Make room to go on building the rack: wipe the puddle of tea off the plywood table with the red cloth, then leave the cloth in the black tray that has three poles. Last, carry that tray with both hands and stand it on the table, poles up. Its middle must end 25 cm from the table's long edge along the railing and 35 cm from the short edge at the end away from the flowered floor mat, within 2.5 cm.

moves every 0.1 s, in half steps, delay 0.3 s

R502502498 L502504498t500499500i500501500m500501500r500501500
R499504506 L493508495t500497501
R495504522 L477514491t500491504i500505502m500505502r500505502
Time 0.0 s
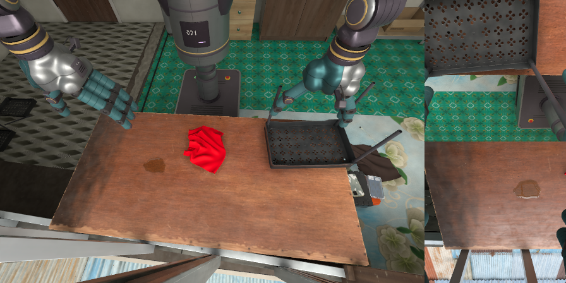C561 R393623349500600499599500489202t500381732i537616735m500616735r463616735e389493447 L576644358499600500401499510202t500620732i537383734m500383734r463383734e558492437

R486504547 L451526488t500496500i500505500m500505500r500505500
R477502574 L425536487t500497499i500505500m500505500r500505500
R473502593 L407542485t500494498i500508499m500508499r500508499
R472502601 L403544482t500492498i500509499m500509499r500509499
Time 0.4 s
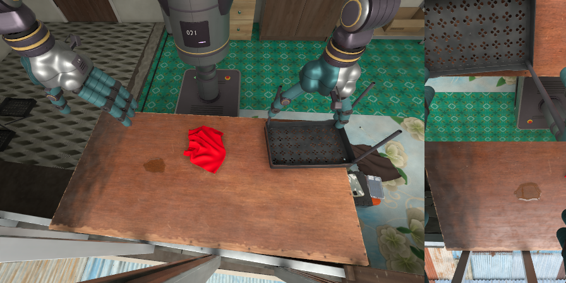C561 R392623355500600499599500489202t500381732i537616735m500616735r463616735e387489451 L570646357499600499401499510198t500613734i537388736m500388736r463388736e555492436

R474502602 L401544484t500492499i500511499m500511499r500511499
R474502602 L399540486t500493500i500504500m500504500r500504500
R474500602 L397534489t500493500i500506500m500506500r500506500
R474500598 L394530493t500493500i500506500m500506500r500506500
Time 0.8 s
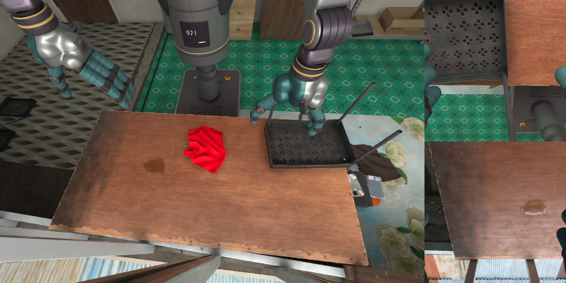C561 R385623376500600497599500490202t500381732i537616735m500616735r463616735e381476467 L550655354499600500400499510177t500605732i537400735m500400735r463400735e544496430

R478502580 L394526495t500492500i500511500m500511500r500511500
R488504553 L392526495t500492500i500512500m500512500r500512500
R495504526 L392526493t500493500i500512500m500512500r500512500
R499504506 L392528493t500493500i500512500m500512500r500512500
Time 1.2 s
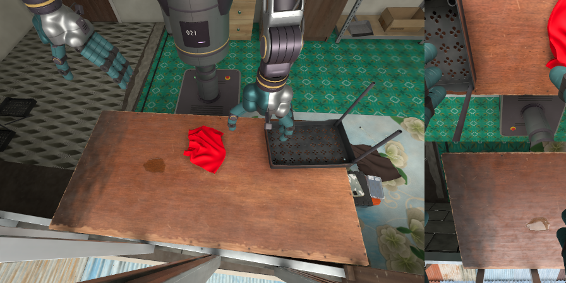C561 R379623397500600497599500490202t500381732i537616735m500616735r463616735e377468482 L526661354500600500401500510161t500597732i537408734m500408734r463408734e531498427

L392526495t500493499i500512500m500512500r500512500e408494509
L392526497t500492499i500512500m500512500r500512500e408496511
R502504498 L396526497t500491500i500512500m500512500r500512500e406500511
L398524498t500490500i500505500m500505500r500505500e404502513
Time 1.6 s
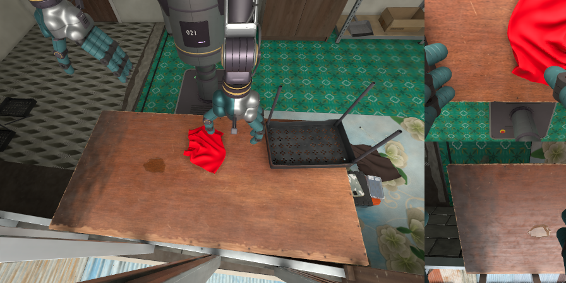C561 R378623401500600498599500489202t500381732i537616735m500616735r463616735e377467484 L503666353500600500400500510137t500588732i537424734m500424734r463424734e516501425

L414520498t500489500i500505500m500505500r500505500e416502514
L440516497t500489500i500505500m500505500r500505500e432498516
R504502497 L470510496t500489500i500505500m500505500r500505500e450492516
L490506497t500499500i500501500m500501500r500501500e466486516
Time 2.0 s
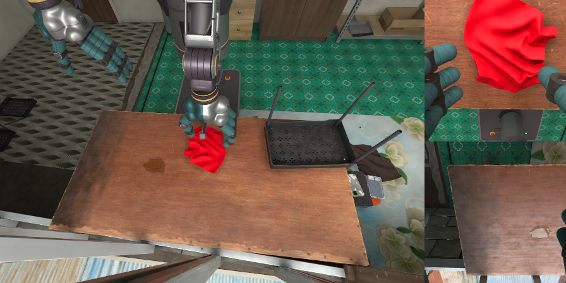C561 R378623401500600499599500489202t500381732i537616735m500616735r463616735e377467484 L481670353500600501401500510116t500577732i537434734m500434734r463434734e502505424

L500504498500500502500t500493500i500505500m500505500r500505500e472484515
Lt500497500i500502500m500502500r500502500e472486515
Lt500495500i500501500m500501500r500501500
Lt500495500i500502500m500502500r500502500
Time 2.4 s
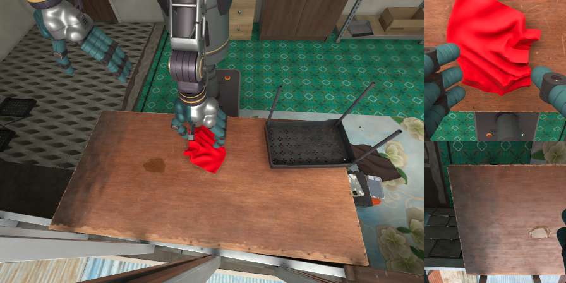C561 R378623401500600499599500489202t500381732i537616735m500616735r463616735e377467484 L476671353500600500401500510105t500570732i537438734m500438734r463438734e500506424

Lt500487499i500506500m500506500r500506500
R503506494 L503508494t500498500i500501500m500501500r500501500
R505508493 L505510493i500497500m500497500r500497500
Li500496500m500496500r500496500
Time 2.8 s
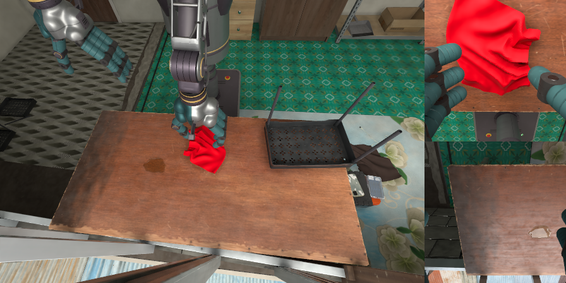C561 R378623401500600499599500489202t500381732i537616735m500616735r463616735e377467484 L476671353500600500401500510092t500562732i537442734m500442734r463442734e500506424

hold
hold
hold
L502524498
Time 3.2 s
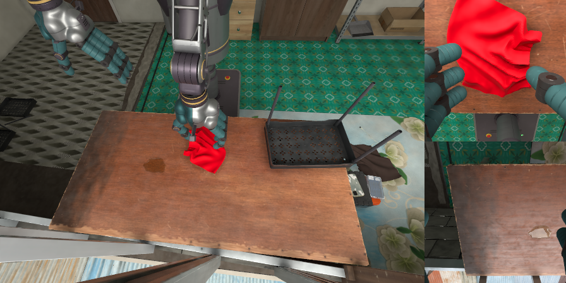C561 R379624400500600499599500489202t500381732i537616735m500616735r463616735e377467483 L477672352500600500401500510095t500562732i537440734m500440734r463440734e501507423

L500548496
L501574494
L499584492
L501574492
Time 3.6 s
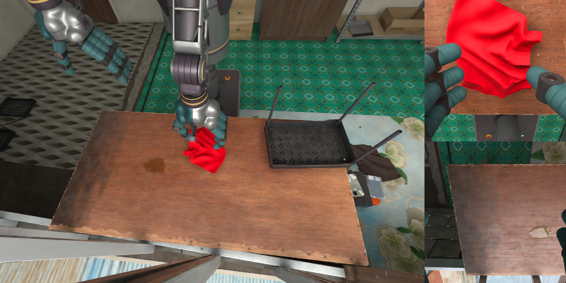C561 R379624400500600499599500489202t500381732i537616735m500616735r463616735e377467484 L477676352500600500401500510095t500563732i537440734m500440734r463440734e500510422

L500554496
L502532498
L502520500
L502510498
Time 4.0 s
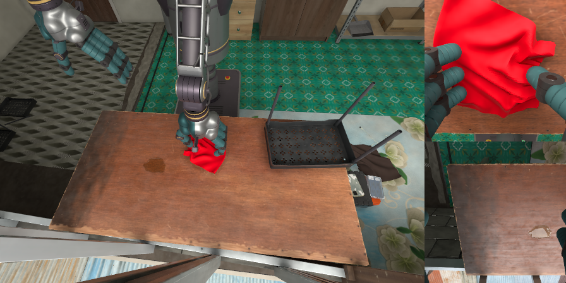C561 R378624400500600499599500489202t500381732i537616735m500616735r463616735e377467484 L477690351500600501401500510095t500563732i537440734m500440734r463440734e498521417

hold
hold
hold
Lt500495500i500505500m500505500r500505500
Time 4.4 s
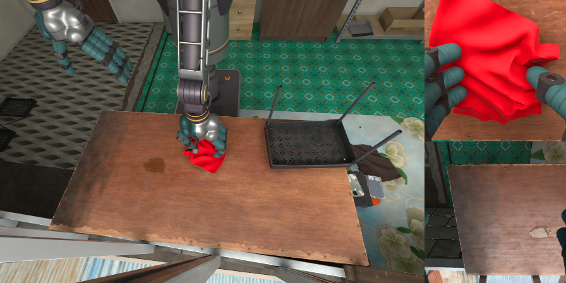C561 R379624400500600499599500489202t500381732i537616735m500616735r463616735e377467484 L477692351500600500401500510095t500563732i537440734m500440734r463440734e498522417

L502504498t500492500i500508500m500508500r500508500
Lt500488500i500512500m500512500r500512500
Lt500488500i500512500m500512500r500512500
L500504496t500491498i500504499m500504499r500504499
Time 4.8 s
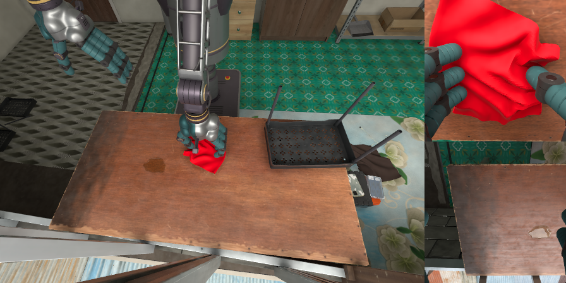C561 R378624400500600499599500489202t500381732i537616735m500616735r463616735e377467483 L477692351500600500401500510091t500561732i537442734m500442734r463442734e498522417

Lt500481495i500509498m500509498r500509498
Lt500474493i500514497m500514497r500514497
hold
Lt500484497i500511499m500511499r500511499
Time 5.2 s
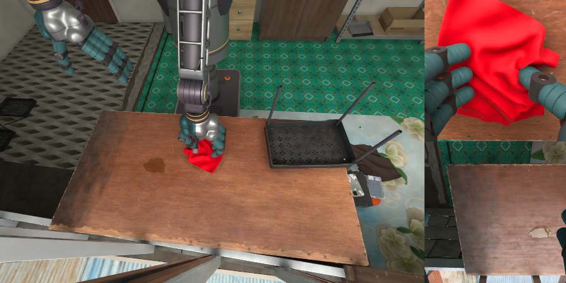C561 R379624400500600499599500489202t500381732i537616735m500616735r463616735e377467484 L477692351500600500401500510063t500545730i537454734m500454734r463454734e498522417

Lt500489498i500510499m500510499r500510499
Lt500491498i500509499m500509499r500509499
Lt500491498i500509499m500509499r500509499
Lt500492499i500507500m500507500r500507500
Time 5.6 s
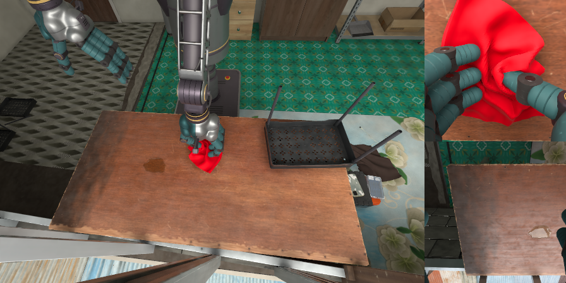C561 R378624400500600499599500489202t500381732i537616735m500616735r463616735e377467484 L477692351500600500401500510027t500523725i537468732m500468732r463468732e498522417

Lt500493500i500506500m500506500r500506500
Lt500494500i500506500m500506500r500506500
Lt500494499i500506499m500507499r500507499
Lt500494499i500506499m500507499r500507499
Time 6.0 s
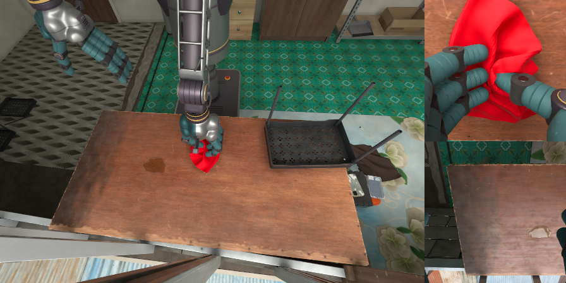C561 R379624400500600499599500489202t500381732i537616735m500616735r463616735e377467484 L477692351500600500401500510007t500513723i537479731m500478731r463478731e498522417

Lt500493499i500506500m500508499r500506500
Lt500493498i500505500r500504500
Lt500492498i500505500m500510498r500504500
Lt500491497i500504499m500512497r500505499
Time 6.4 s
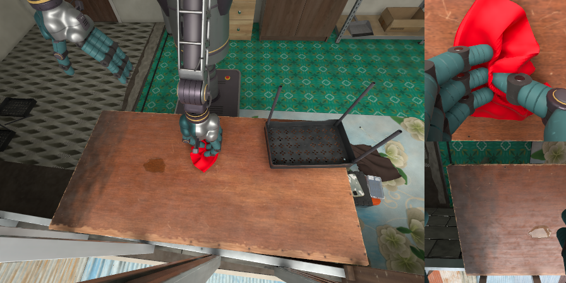C561 R378624400500600499599500489202t500381732i537616735m500616735r463616735e377467484 L477692351500600500401500510000t500509725i537486730m500481732r463486730e498522417

Lt500491496i500504499
Lt500490496i500504499m500514496r500504499
L500506500t500489496
Lr500503500
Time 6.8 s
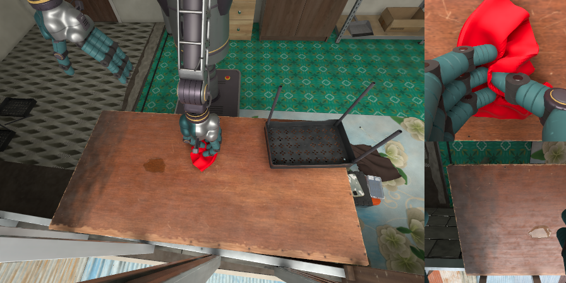C561 R379624400500600499599500489202t500381732i537616735m500616735r463616735e377467484 L477692351500600500401500510000t500508726i537491730m500481734r463491730e498522417

Lt500489495i500502500m500516495r500503500
Lt500488495i500502500
Li500503500m500517494r500503499
hold
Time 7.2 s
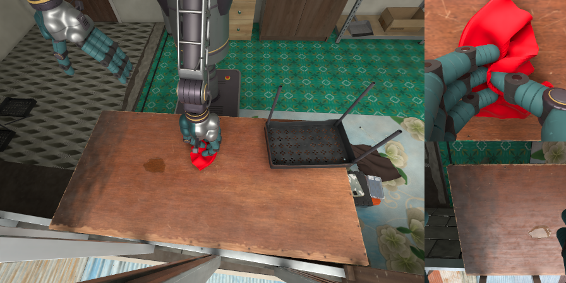C561 R378624400500600499599500489202t500381732i537616735m500616735r463616735e377467484 L477692351500600500401500510000t500507726i537494730m500480735r463494730e498522417

Lt500487494i500503500m500518494
Lr500503500
Lm500519494
Li500502499
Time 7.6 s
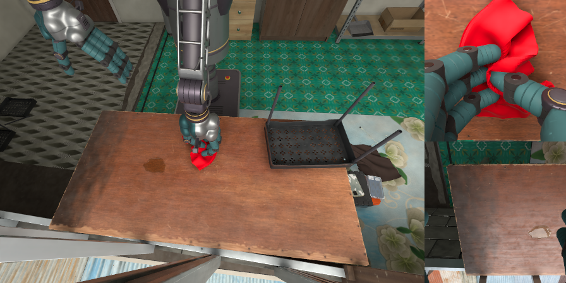C561 R379624400500600499599500489202t500381732i537616735m500616735r463616735e377467484 L477692351500600500401500510000t500507727i537496730m500480735r463495730e498522417

Lt500486493m500520493r500502499
Li500502499r500502499
hold
L497504494
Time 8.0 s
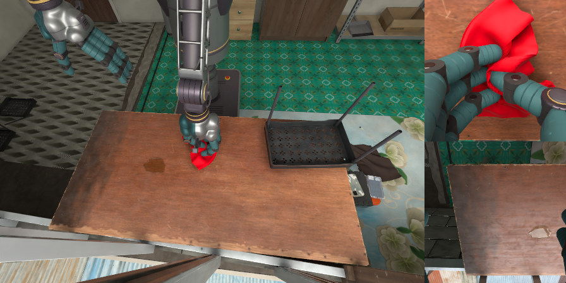C561 R379624400500600499599500489202t500381732i537616735m500616735r463616735e377467484 L477692351500600500401500510000t500507727i537497730m500480736r463497730e498522417

L491500489
L480494481
L471488472498500500500
L458486463488500501500
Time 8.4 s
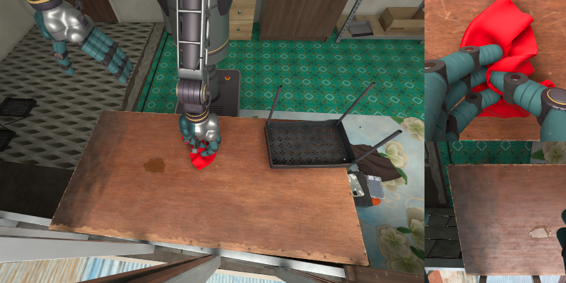C561 R379624400500600499599500489202t500381732i537616735m500616735r463616735e377467484 L476691351500600500401500510000t500507727i537498730m500480736r463497730e498522417

L447492455478502501500
L440498450468502502500
L436500448463500504500r500501500
L434502448463500504500
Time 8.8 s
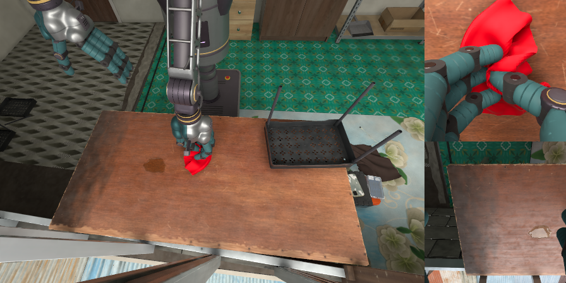C561 R378624400500600499599500489202t500381732i537616735m500616735r463616735e377467484 L469688345499600495401500510000t500506727i537498729m500479736r463498730e494522418

L434504446467500504500i500501500
L430510443475500503500
L427518441
L419518454
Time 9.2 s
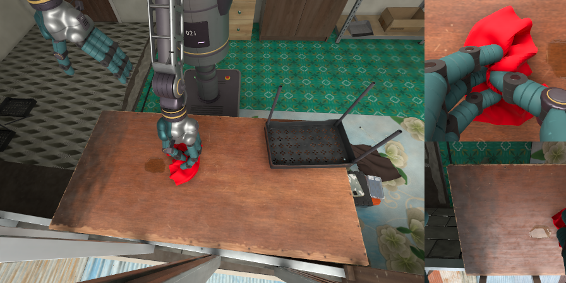C561 R379624400500600499599500489202t500381732i537616735m500616735r463616735e377467484 L453688331497595468401500510000t500506727i537499729m500479736r463498730e479521423

L414514476
L410508495t500486494e408528545
L411508505e408528547
L410506509t500486493m500521492r500501500e409528551
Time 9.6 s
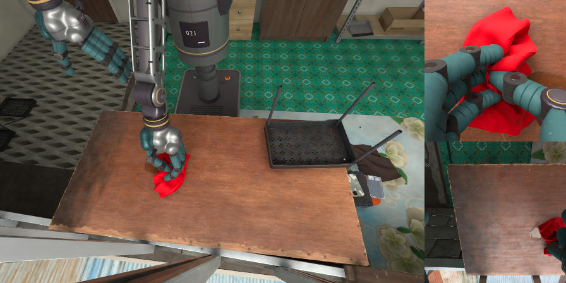C561 R378624400500600499599500489202t500381732i537616735m500616735r463616735e377467484 L436690322497593465401500510000t500506727i537499729m500479736r463499730e468532425

L410508509496500502500t500486493i500501500m500522492e411534552
L415508504
L422506495r500502500
L441510475t500486493i500501500m500523492
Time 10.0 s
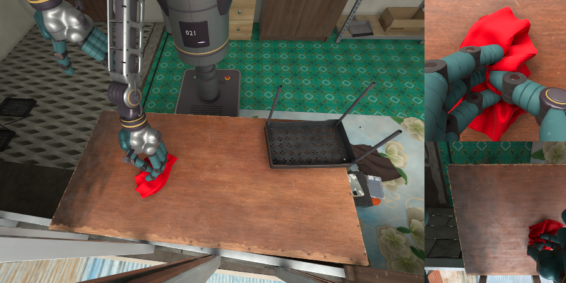C561 R379624400500600499599500489202t500381732i537616735m500616735r463616735e377467484 L416690323497593464401501510000t500505727i537499729m500479737r463499730e456538430

L466508452
L499508441
L529508447t500485493i500501500
L559506463
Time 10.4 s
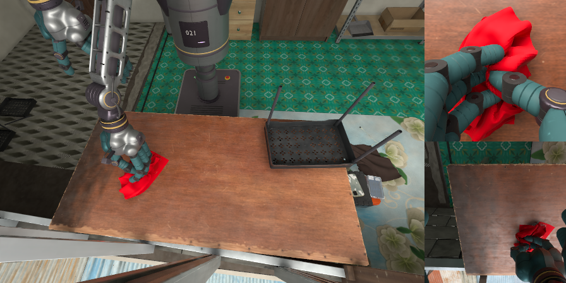C561 R378624400500600499599500489202t500381732i537616735m500616735r463616735e377467484 L403690319498593464401502510000t500505728i537500730m500479737r463500729e451550431

L583506478m500524492r500499501
L598506486t500485492i500501500m500524491r500499501
L600506488m500525491
L593506493r500499501
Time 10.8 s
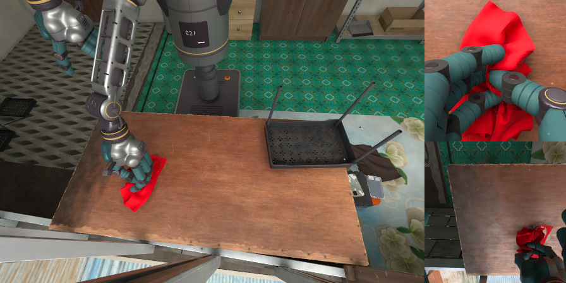C561 R378624400500600499599500489202t500381732i537616735m500616735r463616735e377467484 L412690311497593463401501510000t500505728i537501730m500478738r463503728e458551426

L583506500i500501500
L556506519t500484492
L525506539502500498500
L485506542
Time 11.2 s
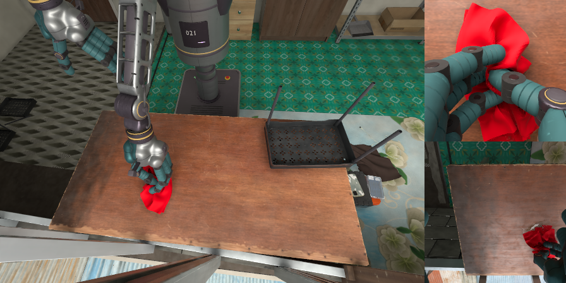C561 R379624400500600499599500489202t500381732i537616735m500616735r463616735e377467484 L432690310496592462401500511000t500505728i537502730m500478738r463504728e468542422

L448506530r500499501
L421506519m500526490
L410508511
L407508507i500501500r500501500
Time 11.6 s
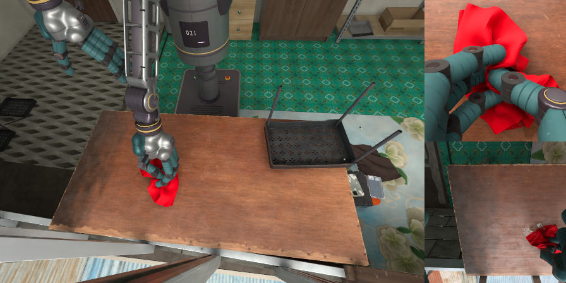C561 R379624400500600499599500489202t500381732i537616735m500616735r463616735e377467484 L430690318495592462401500511000t500504728i537502730m500478738r463502729e465536425

L408506507
L424506497
L452506480
L495506471
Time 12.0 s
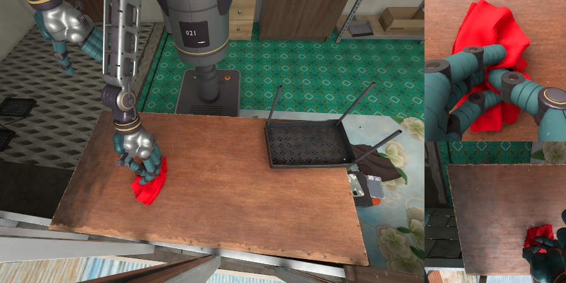C561 R378624400500600499599500489202t500381732i537616735m500616735r463616735e377467483 L414690319497593463401501510000t500504728i537503730m500478738r463502729e457542429

L541506475
R504502497 L575506481e517472494
L592504485t500484492
L596504487t500486493i500499500m500525491r500497501
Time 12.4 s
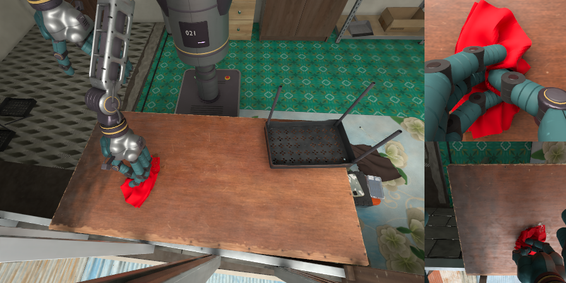C561 R378624400500600499599500489202t500381732i537616735m500616735r463616735e377467484 L409690315498593463401502510000t500504728i537503730m500478738r463505728e454549430

L594504487t500484492i500500499m500526491r500498501
L590492491t500486493i500499500m500525491r500498501
R500506496 L583476500t500491496i500497502m500522492r500496502
L558474503m500523492
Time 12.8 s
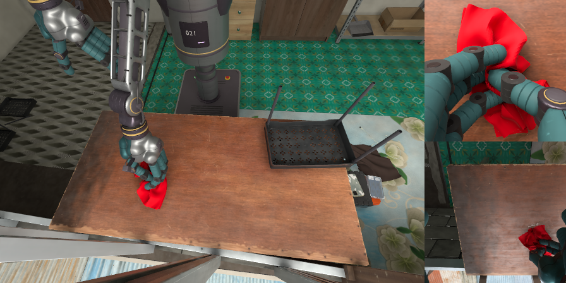C561 R379623400500600499599500489202t500381732i537616735m500616735r463616735e377467484 L425690313496592462401500511000t500504728i537503729m500478738r463504728e462542426

L526490501t500488494i500499500m500524491r500499501
L506504499t500485493i500502499m500525491r500501500
Lt500488494i500501500m500524491r500501500
Lt500493496i500498501m500521492r500498501
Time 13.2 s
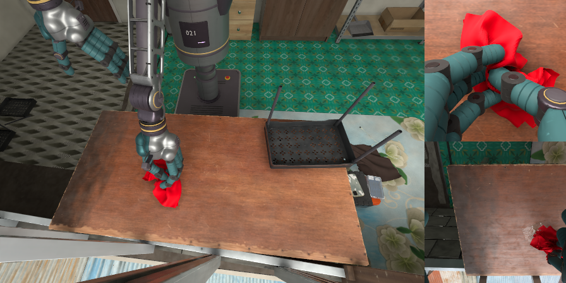C561 R379624400500600499599500489202t500381732i537616735m500616735r463616735e377467484 L440685314495592462401500511000t500504729i537501731m500478739r463501730e473532422

L502506498t500496498i500496502m500520493r500496502
R504502498 L510498501
L537472509504498498500
L565446516508498499500t500493497
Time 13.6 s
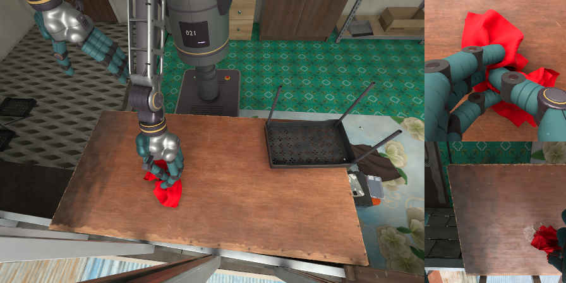C561 R378624400500600499599500489202t500381732i537616735m500616735r463616735e377467484 L440685313496593462401500511000t500505729i537500731m500479739r463500731e472533423

L584436520514498500500m500519493
L592442523520496500500t500491496i500501499m500521492r500501499
L592448523522494501500t500488495i500503499m500522492r500502499
L590450521522494499500t500486493i500504498m500523491r500503498
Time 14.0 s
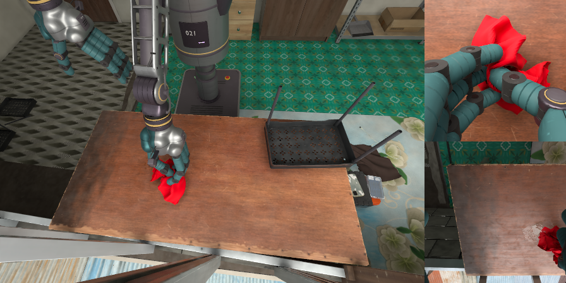C561 R379624400500600499599500489202t500381732i537616735m500616735r463616735e377467484 L451675317498594466400501509000t500506729i537498732m500479739r463498732e480521423

L588450521522496499500t500484492i500504498m500525490r500504498
L586452520522496499500t500482490i500504498m500526489r500504498
L569462516518496498500
L547476510514496498500
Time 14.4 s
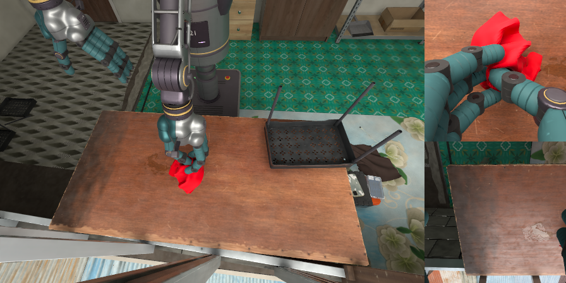C561 R379624400500600499599500489202t500381732i537616735m500616735r463616735e377467484 L470663323499598479400500506000t500505729i537502730m500479739r463501730e494511423

L522490505t500483491
R500504496 L508502499
R500504496
Lt500487494i500498501m500524491r500498501
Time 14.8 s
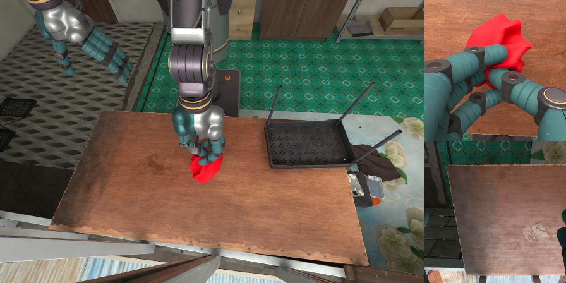C561 R379624400500600499599500489202t500381732i537616735m500616735r463616735e377467484 L481656327499599487400500503000t500504729i537504729m500479739r463503729e500508423

Lt500492496i500495502m500521492r500496502
L502504498t500495498i500494503m500519493r500494503
hold
hold
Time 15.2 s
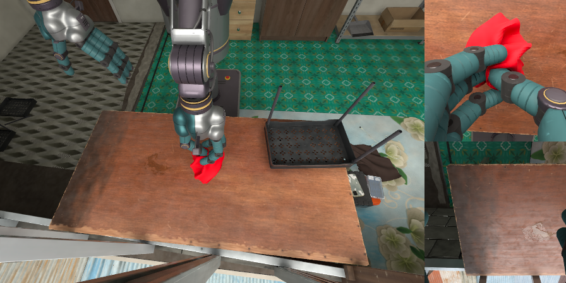C561 R378624400500600499599500489202t500381732i537616735m500616735r463616735e377467483 L481656326500599488400500503000t500505729i537503729m500479739r463503730e500508423

hold
hold
hold
hold
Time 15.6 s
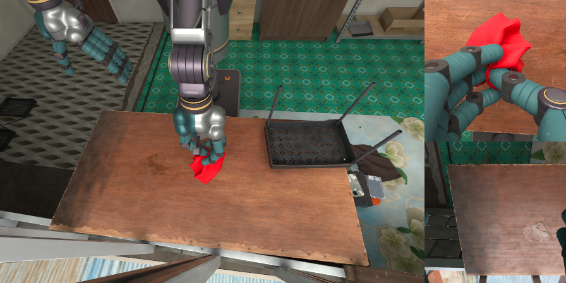C561 R378624400500600499599500489202t500381732i537616735m500616735r463616735e377467484 L481656327500599488400500503000t500505729i537498732m500479739r463498732e500508423

hold
hold
hold
hold
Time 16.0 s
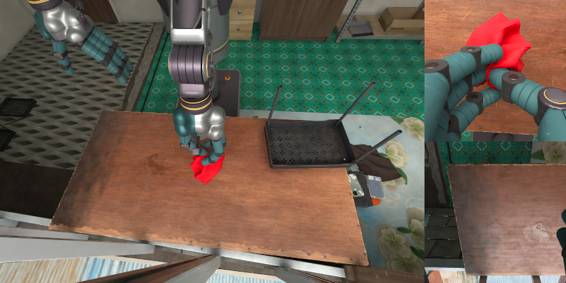C561 R378624400500600499599500489202t500381732i537616735m500616735r463616735e377467484 L481656327500599488400500503000t500505729i537498732m500479739r463498732e500508423

hold
hold
hold
hold
